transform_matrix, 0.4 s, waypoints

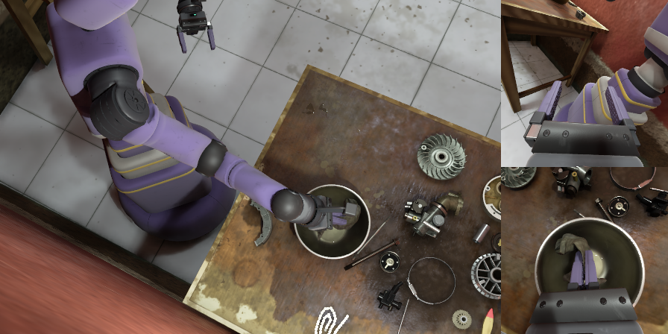R 423 -458 84, 62 -21 -76, -30 -95 2, 2. L 241 124 6, -10 -98 -15, -95 5 30, 68. Camera 259 -677 1312, 1 31 -95, 95 -30 -9
right matrix: 0.727 -0.302 0.616 0.423 -0.218 -0.953 -0.210 -0.458 0.651 0.018 -0.759 0.084; gripper: 0.002
left matrix: 0.288 -0.953 -0.097 0.241 -0.174 0.048 -0.984 0.124 0.942 0.300 -0.152 0.006; gripper: 0.068

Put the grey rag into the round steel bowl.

right matrix: 0.728 -0.303 0.615 0.422 -0.218 -0.953 -0.212 -0.457 0.650 0.020 -0.760 0.059; gripper: 0.000
left matrix: 0.287 -0.953 -0.097 0.240 -0.173 0.048 -0.984 0.124 0.942 0.299 -0.152 0.006
